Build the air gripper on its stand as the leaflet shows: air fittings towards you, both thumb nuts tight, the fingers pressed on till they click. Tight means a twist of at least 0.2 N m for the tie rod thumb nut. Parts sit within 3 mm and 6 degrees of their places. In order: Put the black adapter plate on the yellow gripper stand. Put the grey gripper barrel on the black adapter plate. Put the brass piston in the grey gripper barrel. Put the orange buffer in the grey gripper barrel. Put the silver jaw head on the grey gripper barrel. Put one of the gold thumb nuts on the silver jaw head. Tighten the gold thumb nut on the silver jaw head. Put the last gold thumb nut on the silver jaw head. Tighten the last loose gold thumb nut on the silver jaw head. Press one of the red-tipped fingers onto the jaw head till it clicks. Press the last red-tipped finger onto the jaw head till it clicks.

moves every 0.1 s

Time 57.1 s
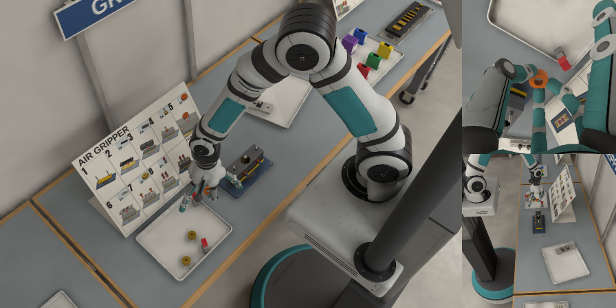C554 R486778417499600500459500591021t500483646i593470644m511515646r489516647l409470644e534628404

R546484552500505499500i499500500
R546487552501505499500
R546490552501505499500i498501501
R542496546501505499500
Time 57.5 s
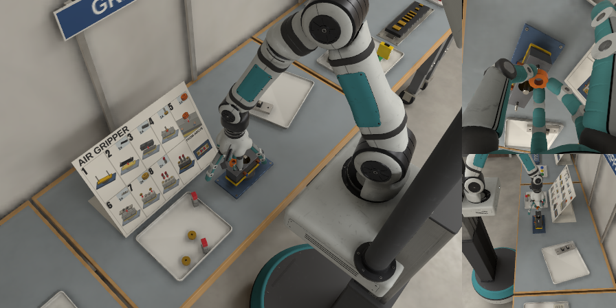C554 R505773439499600499466500594021t500483646i591470644m511515646r489516647l411471645e547622414

R533502536501504500500
R521507523
R510508512501501499500
R504506504
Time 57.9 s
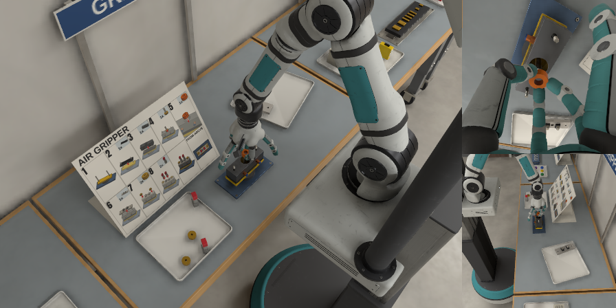C554 R512776447499600500469500595021t500483646i589471645m511515646r489516647l411471645e550622420

hold
hold
hold
R501500499501500500500
